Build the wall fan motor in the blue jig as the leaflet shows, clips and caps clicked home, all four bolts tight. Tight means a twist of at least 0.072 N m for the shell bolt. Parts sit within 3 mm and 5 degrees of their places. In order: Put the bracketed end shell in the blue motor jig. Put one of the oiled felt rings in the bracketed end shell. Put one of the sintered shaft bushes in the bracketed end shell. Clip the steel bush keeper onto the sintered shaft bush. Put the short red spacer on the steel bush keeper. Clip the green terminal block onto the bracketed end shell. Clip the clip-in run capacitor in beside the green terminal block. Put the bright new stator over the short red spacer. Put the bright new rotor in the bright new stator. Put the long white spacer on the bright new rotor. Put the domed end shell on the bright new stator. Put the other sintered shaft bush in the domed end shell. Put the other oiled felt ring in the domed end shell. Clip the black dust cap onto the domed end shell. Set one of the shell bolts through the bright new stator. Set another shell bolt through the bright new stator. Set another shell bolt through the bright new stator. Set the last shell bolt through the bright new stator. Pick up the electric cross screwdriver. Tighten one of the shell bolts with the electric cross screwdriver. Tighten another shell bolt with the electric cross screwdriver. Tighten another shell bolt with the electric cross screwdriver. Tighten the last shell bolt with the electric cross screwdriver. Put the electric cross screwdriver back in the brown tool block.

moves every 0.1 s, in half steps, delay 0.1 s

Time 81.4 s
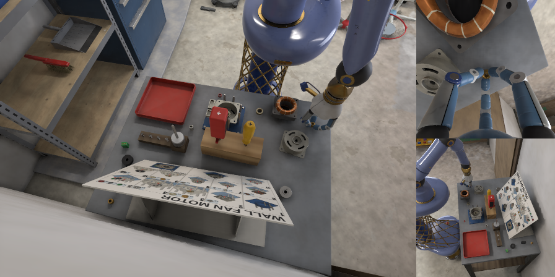C564 R582663345500600500599500516012t500487647i512507646m488507646e561526370

R500490500
R500496500
hold
hold
hold
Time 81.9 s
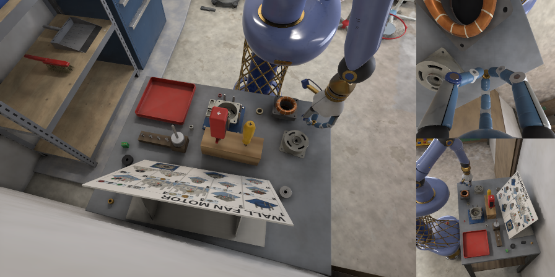C564 R582662345500600500599500516012t500487647i512507646m488507646e560525371

R490482501500504500500
R477464502500508500500
R452454507500516500500
R427454509502522501500
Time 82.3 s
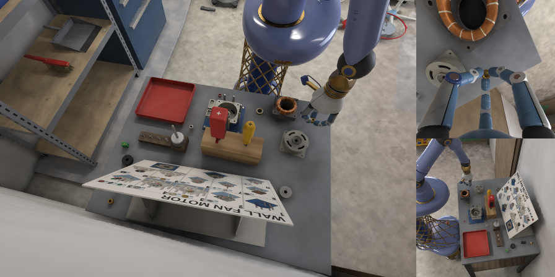C564 R579657345500600500599500512012t500487647i512507646m488507646e557522374

R411458511502530501500
R406464512502534501500
R406470512502534501500
R409474511502534501500
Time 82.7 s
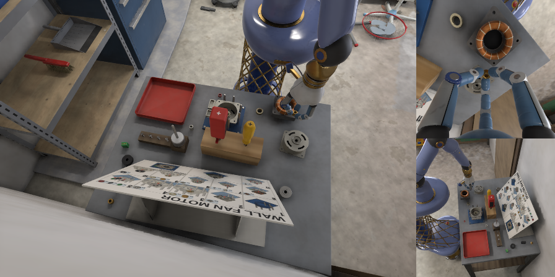C564 R560648348499600500599501490012t500487647i512507646m488507646e547515383

R410476513502536501500t500503498m503498499
R410476513502536501500
R409476511502536501500
R406476512500534500500
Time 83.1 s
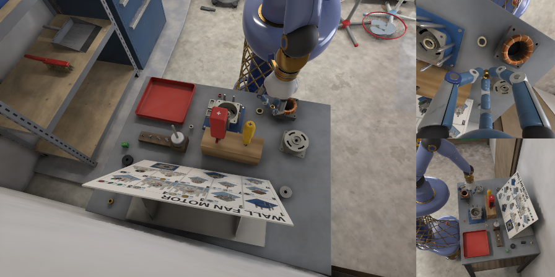C564 R541643350500600501593501464012t500487646i512508646m487507646e538511391

R402480514501534503500
R399488512501532503500
R400504513502528501500
R406524512502524501500
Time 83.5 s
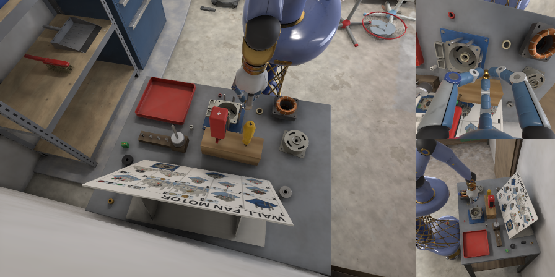C564 R521640353499600502582501443012t500487646i512508646m487507646e531510397

R430546509
R458558506499504502500
R482550502
R494532501
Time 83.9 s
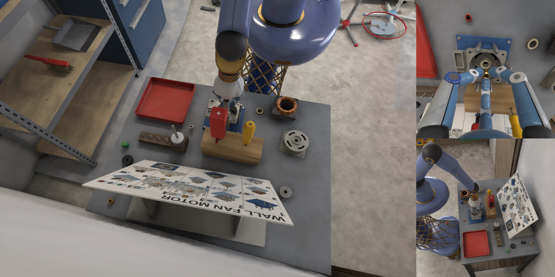C564 R508650355500600502577502436012t500487646i512508646m487507646e522516394

R503516499
R503506499
hold
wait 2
R500504500496500499500
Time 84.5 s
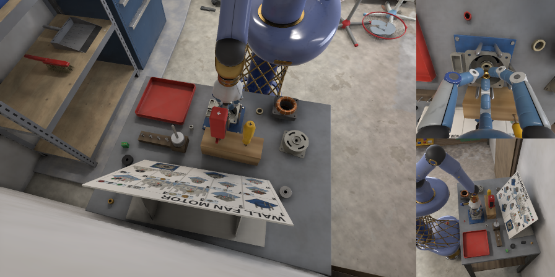C564 R508653355499600502577502436012t500487646i512508646m487507646e520519391

R501510503492500497500
R501516503494500498500
R500520500496500499500
R500520500
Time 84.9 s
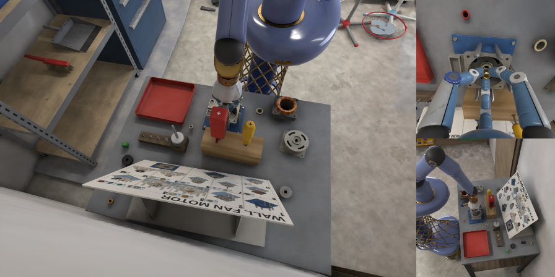C564 R508655355500600498577499436012t500487646i512508646m487507646e519519391

R500514500
R500508500
hold
hold
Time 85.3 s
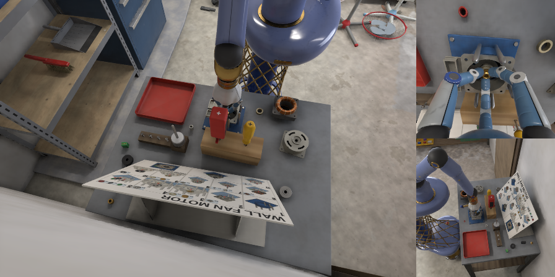C564 R508658355500600497577498436012t500487646i512507646m487507646e518521389

hold
hold
Rt500501500i498499499m502499499
Rt500501500i500500501m501500500
Rt500499500i501501500m499501500
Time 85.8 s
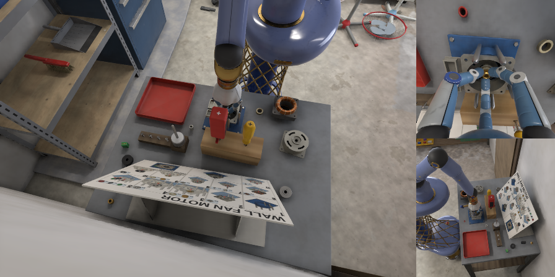C564 R508658355500600497577498436012t500487646i512508646m487507646e518521389

Rt500498500i502501500m498501500
Rt500497500m498501500
Rt500497500i503502500m497502500
Ri504502500m496502500
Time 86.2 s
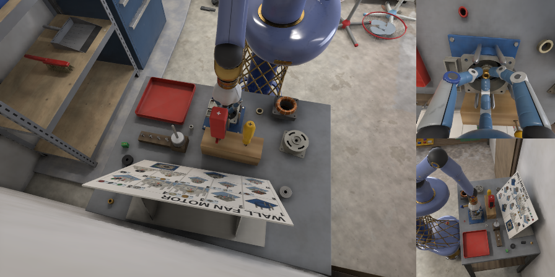C564 R508658355500600497577498436015t500485646i513508646m486508646e518521389

Ri505503500
Ri505503501m495502501
R502502501i505503501m496502501
Ri505503502m496502501
Ri506503502m496502501
R501496498
